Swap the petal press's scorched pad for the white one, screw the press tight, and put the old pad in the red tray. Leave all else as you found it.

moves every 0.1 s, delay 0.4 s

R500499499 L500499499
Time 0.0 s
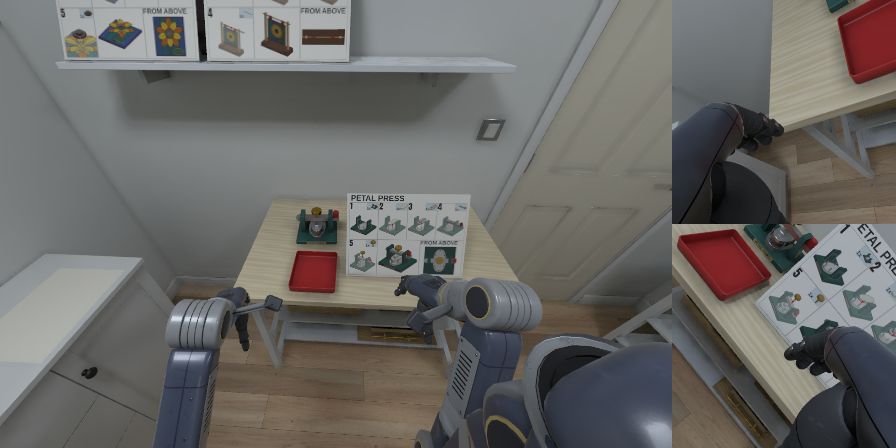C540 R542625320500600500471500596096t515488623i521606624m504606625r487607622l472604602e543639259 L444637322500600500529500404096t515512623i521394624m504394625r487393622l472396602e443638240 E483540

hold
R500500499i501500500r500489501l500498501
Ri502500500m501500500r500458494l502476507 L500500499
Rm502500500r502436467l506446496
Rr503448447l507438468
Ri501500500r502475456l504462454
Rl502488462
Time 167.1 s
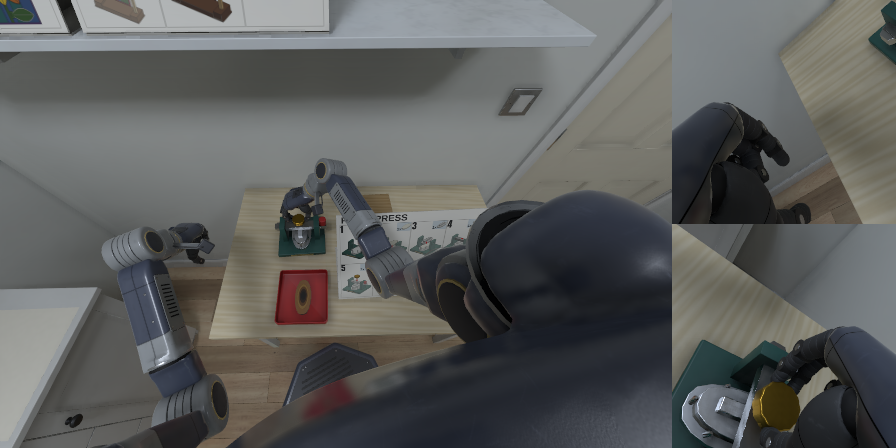C557 R467667364501600499402501517033t514523624i524571625m506571625r490540563l479539557e530627296 L407650325491599494506495400023t515479624i515427625m506456574r490460566l479461560e438631238 E473557

R499499500501552499500t505530490r500501497l500500498e464493483
R499500499500553499500e459488491
R499500499500554499500r500501498l500501498
R499500499500556499500
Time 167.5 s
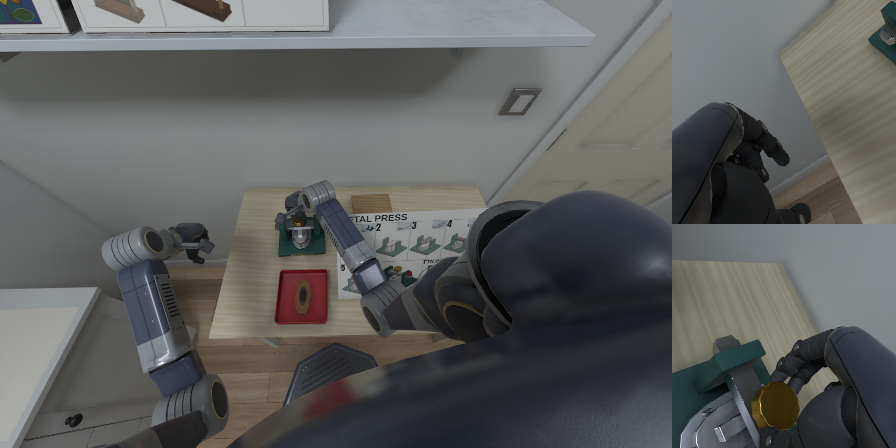C557 R467667364500600499446501584033t514523624i525571625m506571625r490540560l479540554e525631280 L407650325491599494506495400023t515479624i515427625m506456574r490460566l479461560e438631238 E473557

R499500499500558499500
R499500499500557499500t505531490r500501499l500501499
R499500500499551499500
R500499500499531499500
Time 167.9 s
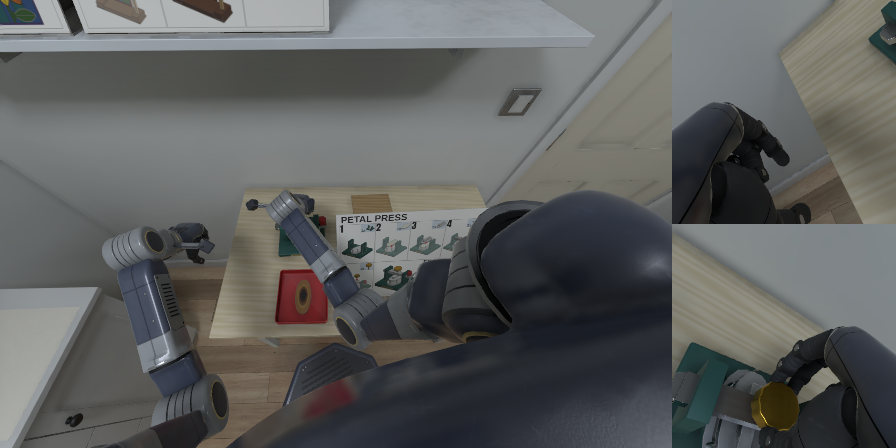C557 R468668365499600499522501597033t514522624i525571625m506570625r490541558l479540552e510627277 L407650325491599494506495400023t515479624i515427625m506456574r490460566l479461560e438631239 E473557

R500499500500511500500t507531490r499502499
hold
hold
R501499500500500500500
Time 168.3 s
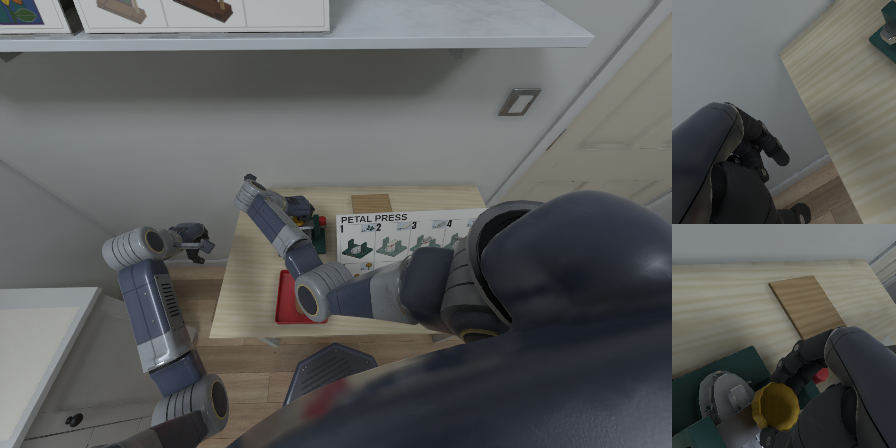C557 R467668365499600500587500549033t514522624i525571625m506570625r490542556l478542551e492612288 L407650325491599494506495400023t515479624i515427625m506456574r490460566l479461560e438631239 E473557

R501499500
hold
hold
R500499500499498500500t505527492i498486496m500489496
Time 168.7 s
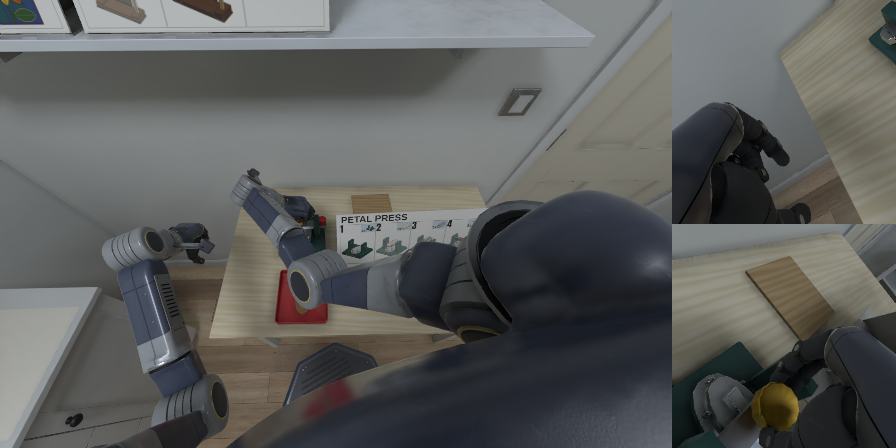C557 R467668364499600501592500540033t515522624i525571625m506570625r490543556l478542551e491610291 L407650325491599494506495400023t515479624i515427625m506456574r490460566l479461560e438631238 E473557

R500500500499496500500t502512498i499494499m500495499
R500499500499491500500t500499500i500501500m500501500
R500499500499484500500t500498500i500502500m500502500
R499500500500468500500t500498500i500503500m500503500
